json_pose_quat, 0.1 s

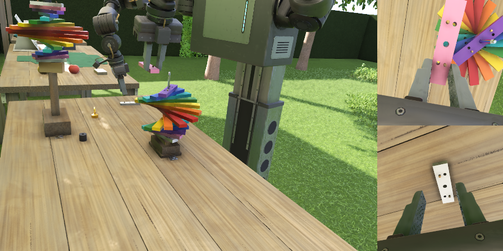R 280 -428 70, -22 8 -97, -35 -94 0, 42. L 484 71 283, -7 -25 -97, -96 27 0, 23. Base. Camera 952 721 427, -64 -68 -36, -74 66 9
{"right": {"position": [0.280, -0.428, 0.070], "rotation": [0.022, -0.977, 0.176, 0.119], "gripper": 0.042}, "left": {"position": [0.484, 0.071, 0.283], "rotation": [0.103, 0.598, -0.791, 0.081], "gripper": 0.023}, "base": [0.000, 0.000, 0.000]}

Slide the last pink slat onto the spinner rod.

{"right": {"position": [0.280, -0.435, 0.063], "rotation": [0.025, -0.975, 0.186, 0.120]}, "left": {"position": [0.454, 0.060, 0.287], "rotation": [0.112, 0.504, -0.853, 0.069], "gripper": 0.000}}
